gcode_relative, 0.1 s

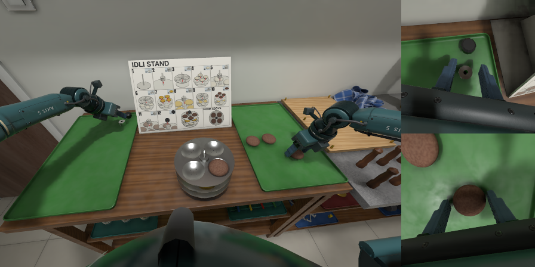R 447 -410 27, 20 3 -98, 17 -98 0, 64. L 707 298 60, 58 -21 -79, -35 -94 0, 39. Base. Camera 111 -9 479, 72 -8 -69, -11 -99 0

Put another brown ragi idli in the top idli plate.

T1 G91 G1 X-0.3 Y0.1 Z-0.3 A0.0 B0.0 C0.0 S52.4
